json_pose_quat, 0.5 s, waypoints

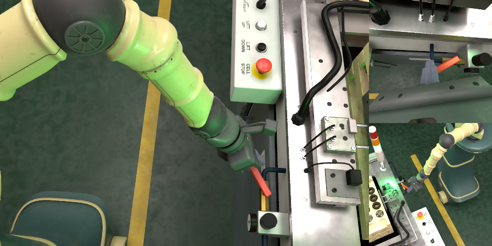R 197 -620 867, -8 -59 -81, -95 -20 24, 0. Camera -53 -462 1634, 40 2 -92, 7 -100 1
{"arm": {"position": [0.197, -0.620, 0.867], "rotation": [0.273, 0.759, -0.572, 0.150], "gripper": 0.000}}

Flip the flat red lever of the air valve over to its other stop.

{"arm": {"position": [0.160, -0.588, 0.864], "rotation": [0.270, 0.760, -0.573, 0.148]}}
